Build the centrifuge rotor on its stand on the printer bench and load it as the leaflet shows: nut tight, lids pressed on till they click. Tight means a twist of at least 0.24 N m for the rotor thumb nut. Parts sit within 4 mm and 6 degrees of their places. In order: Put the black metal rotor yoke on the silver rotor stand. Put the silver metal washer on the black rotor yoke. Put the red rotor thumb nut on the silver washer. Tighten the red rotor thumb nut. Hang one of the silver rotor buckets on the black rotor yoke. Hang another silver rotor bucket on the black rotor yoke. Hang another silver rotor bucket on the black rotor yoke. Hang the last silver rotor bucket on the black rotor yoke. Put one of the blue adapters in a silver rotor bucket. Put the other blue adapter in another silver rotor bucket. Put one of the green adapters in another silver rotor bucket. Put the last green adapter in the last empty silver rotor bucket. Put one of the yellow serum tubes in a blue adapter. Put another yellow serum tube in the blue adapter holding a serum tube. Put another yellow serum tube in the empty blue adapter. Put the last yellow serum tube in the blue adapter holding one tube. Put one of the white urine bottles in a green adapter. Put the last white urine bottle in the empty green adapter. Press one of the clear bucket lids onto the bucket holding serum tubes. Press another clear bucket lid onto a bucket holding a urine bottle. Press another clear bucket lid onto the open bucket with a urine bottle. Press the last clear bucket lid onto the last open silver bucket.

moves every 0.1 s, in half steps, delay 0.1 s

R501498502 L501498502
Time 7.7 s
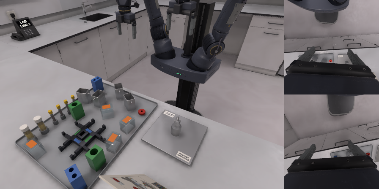C539 R474582495500600500575500434110e502517567 L541563451500600500575500434110e615515474

B501500502
B502498508
L503500501 B504496515
R501500502 B506495523
B508493530
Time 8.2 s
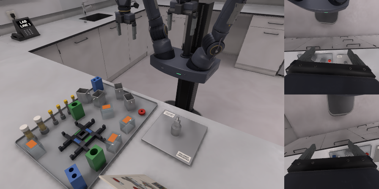C539 R474582490500600500578500437110e499517564 L543563449500600500578500437110e616515475

B509491537
B511490544
B514489551
B515487557
B516486562
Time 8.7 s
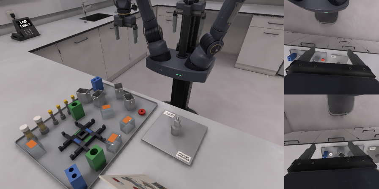C539 R475582473500600500587500450110e490517552 L550563444500600500587500450110e618515480

B518485568
B519484571
B521483576
B521483577
B522483580
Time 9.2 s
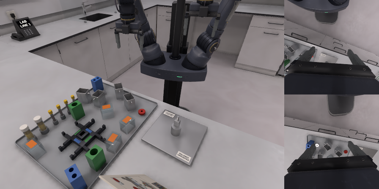C539 R482582446500600500597500475110e476517527 L562563437500600500597500475110e618515489

B522482583
B522482582
B523482585
B522482582
B522482580
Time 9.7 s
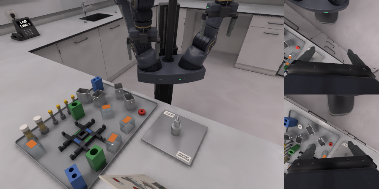C539 R503582414500600500600500509110e470517485 L581563433500600500600500509110e616515503

B521483578
B520484577
B520484574
B519484570
B517485565
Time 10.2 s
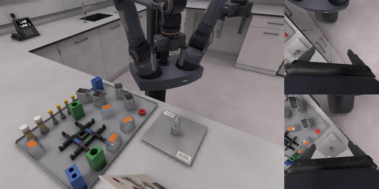C539 R525582397500600500594500535110e474517459 L596563435500600500594500535110e611515511

B516487560
B514488554
B513489549
B511491541
B509492534
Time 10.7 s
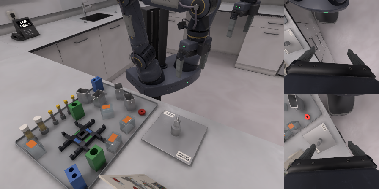C539 R545582387500600500585500553110e482517437 L606563439500600500585500553110e606515517

B507494527
B505496519
B503497511
hold
hold
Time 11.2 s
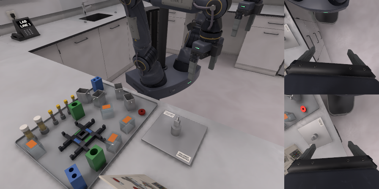C539 R553582385500600500580500560110e488517428 L610563442500600500580500560110e603515519

hold
hold
hold
E498500
E483502
E457506
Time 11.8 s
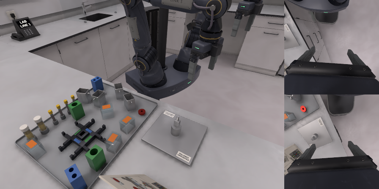C539 R553582385500600500580500560110e488517428 L610563441500600500580500560110e603515519

E425510
E394514
E370517
E353519
E348520
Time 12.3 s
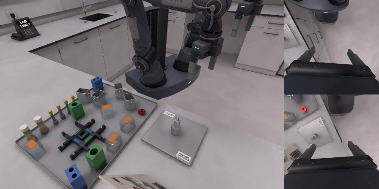C539 R553582385500600500580500560110e488517428 L610563441500600500580500560110e603515519

E354519
E370517
E395514
E428509
hold
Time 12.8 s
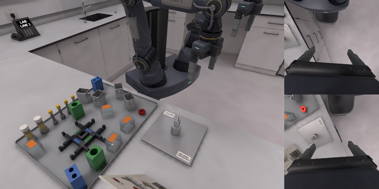C539 R553582385500600500580500560110e488517428 L610563442500600500580500560110e603515519

hold
hold
hold
hold
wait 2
R482504496500498500485
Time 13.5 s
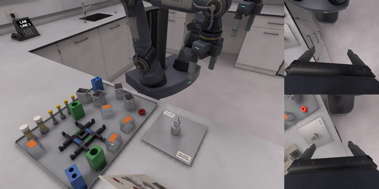C539 R553582385500600500580500560110e488517428 L610563442500600500580500560110e603515519

R463508491
R437514485500496500500
R414520481500492500500
R403524478500492500500
R400528476500492500500
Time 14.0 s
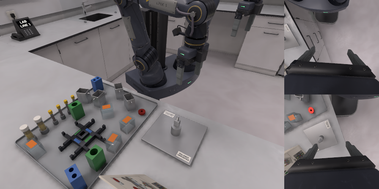C539 R537586381500600500577499563095e481517432 L610563442500600500580500560110e603515519

R400528473500492500500
R398526472498492501500
R399526474498492501500
R401528475500492500500
R404526475500492500500
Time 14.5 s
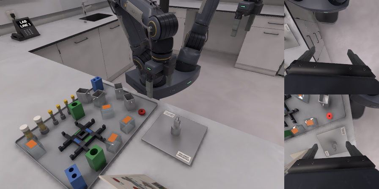C539 R510594373501600500572499569095e473517439 L610563441500600500580500560110e603515519

R401526475498492501500
R401526475498492501500
R400526473499492503500
R403526474499492503500
R400526473498492501500
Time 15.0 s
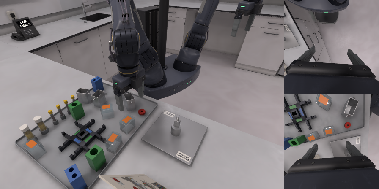C539 R483602365500600501567499574095e474517440 L610563441500600500580500560110e603515519

R401526475500492500500
R401524475500492500500
R400526476498492501500
R400526476498492501500
R401530475498492501500
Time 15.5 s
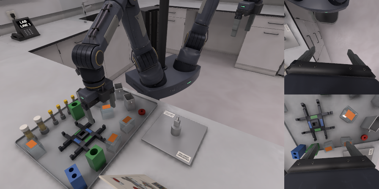C539 R456609358501600501561499579095e480518427 L610563441500600500580500560110e603515519

R407534476498492501500
R414534481498492501500
R430530484500494500500
R450522489500496500500
R469514494498496501500
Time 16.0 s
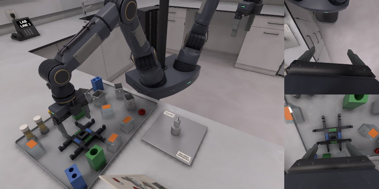C539 R432619352501600501555498583095e479529407 L610563441500600500580500560110e603515519

R486506499
hold
hold
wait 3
R500496504
R501494506
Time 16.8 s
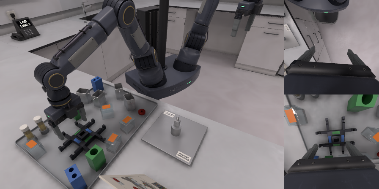C539 R431620351501600500555499584095e478530406 L610563441500600500580500560110e603515519

hold
hold
R501498502
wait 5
R509512511
R515526519
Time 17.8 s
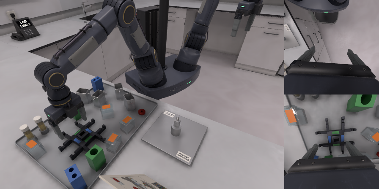C539 R431619352501600500555499584095e478529406 L610563441500600500580500560110e603515519

R516528521
R512528518
R509532511
R503538505
R499546503501500502500
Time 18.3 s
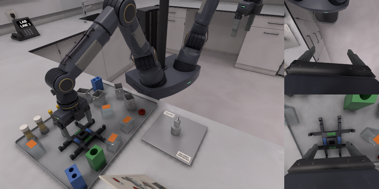C539 R434628355501600500554499584095e478529406 L610563441500600500580500560110e603515519

R499550503
R502540503
R502526503
R501510502
hold
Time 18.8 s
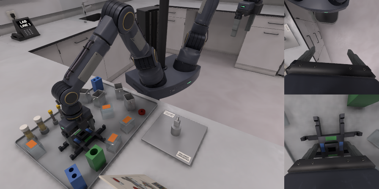C539 R434639355500600501555499584095e477533401 L610563441500600500580500560110e603515519

hold
R500498504500500500460
R500498504500500500460
R499498503500500500460
hold
R501498502
R502498503500500500460
R501498502498500501490
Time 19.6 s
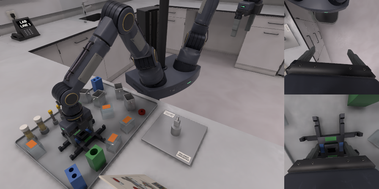C539 R434639355500600501555499584078e477534401 L610563441500600500580500560110e603515519

R501498502498500501490
R501494502498500501490
R501478502
R499456503
R499432503e510476526
R499418503e511476528
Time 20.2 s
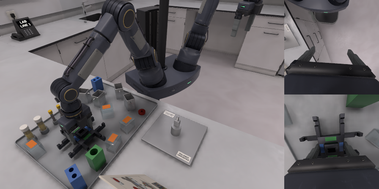C539 R434632356500600501555500584078e479530404 L610563441500600500580500560110e603515519

R500426500
R498446501
R501470502
hold
hold
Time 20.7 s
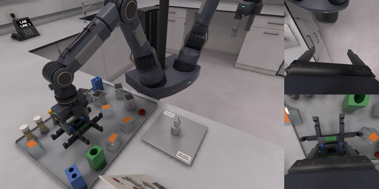C539 R434621355500600500555500584078e480527409 L610563441500600500580500560110e603515519

hold
R499494503
R499492503
R499476503
R502454503499502498500
R506434503499512498500
R514428504500526500500
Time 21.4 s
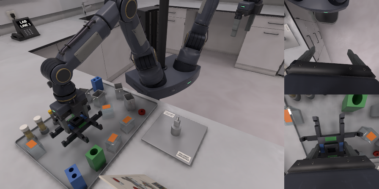C539 R434616355500600500555500584078e480526411 L610563441500600500580500560110e603515519

R531440503500534500500
R549460505500536500500
R566478504500536500500
R579492506500536500500
R584500508500538500500
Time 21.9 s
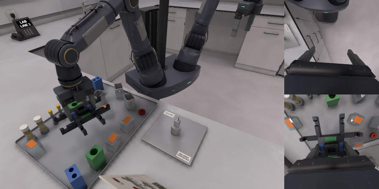C539 R447604356500600500580500561078e481520423 L610563441500600500580500560110e603515519

R585502505499538498500
R587502504499536498500
R588502506500538500500
R588502506500538500500
R586502507499538498500
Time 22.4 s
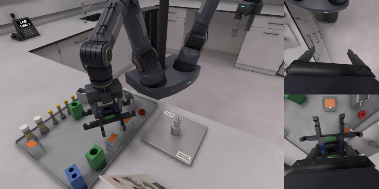C539 R470606356499600500596500529078e481518429 L610563441500600500580500560110e603515519

R588502506499538498500
R590502505499538498500
R588502506502538499500
R586502507502538499500
R590502505499538498500
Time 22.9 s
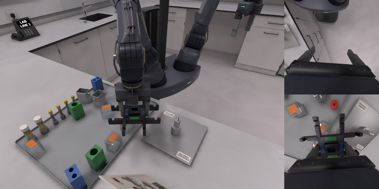C539 R491608357500600500600500497078e483517428 L610563441500600500580500560110e603515519

R587500504499536498500
R587502504500538500500
R587502504500538500500
R581502506499534498500
R576500506499532498500
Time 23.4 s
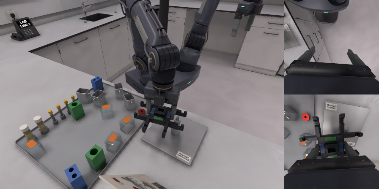C539 R518610357500600500591500459078e492518423 L610563441500600500580500560110e603515519

R557498505500526500500
R539498504500516500500
R518498504500508500500
hold
hold
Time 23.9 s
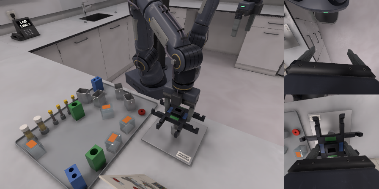C539 R529611358500600500583500444078e497518421 L610563441500600500580500560110e603515519

hold
hold
hold
hold
R497496504
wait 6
R504496507e507498505
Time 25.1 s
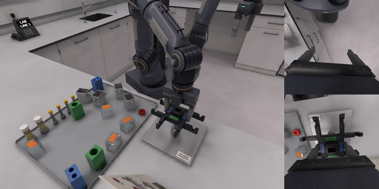C539 R529611358500600500583500444078e497518421 L610563441500600500580500560110e603515519

R507498512
R508498514
R504498511
hold
hold
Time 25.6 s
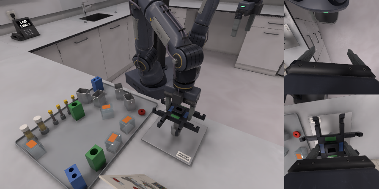C539 R530612360500600500583500444078e497518422 L610563441500600500580500560110e603515519

hold
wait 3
R502506503
R502518503498500501500
R500522504
R497520504
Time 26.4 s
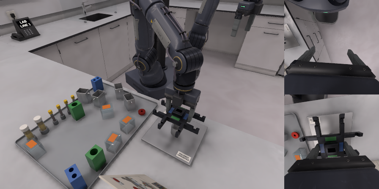C539 R531615360500600500583500444078e498518421 L610563441500600500580500560110e603515519

R499516503
R499512503
R499508503
R499504503
hold
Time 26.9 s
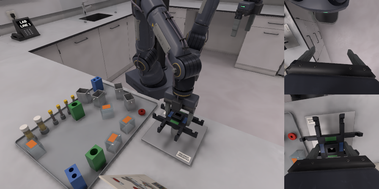C539 R530620361500600500583500444078e500519420 L610563441500600500580500560110e603515519

hold
R499496503
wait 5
R499506503
R499516503
R499520503
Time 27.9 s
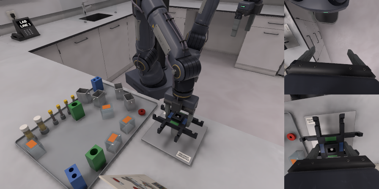C539 R530622361500600500583500444078e501519418 L610563441500600500580500560110e603515519

R499520503
R499516503
R499512503500500500514
R499504503
hold
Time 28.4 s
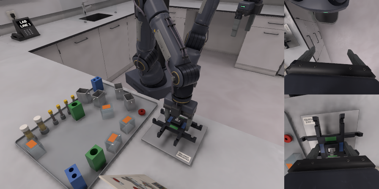C539 R530627361500600499583499444078e503520417 L610563441500600500580500560110e603515519

hold
hold
hold
R499496503
R499482503
R501462502500502500500
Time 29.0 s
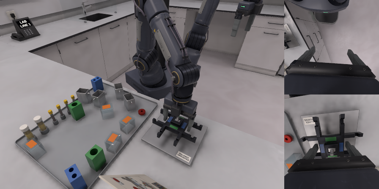C539 R530627361500600500583500444092e503520417 L610563441500600500580500560110e603515519

R498436501500506500500
R493418504500512500460
R481420515500522500460
R467438527500530500460
R447462541500536500500
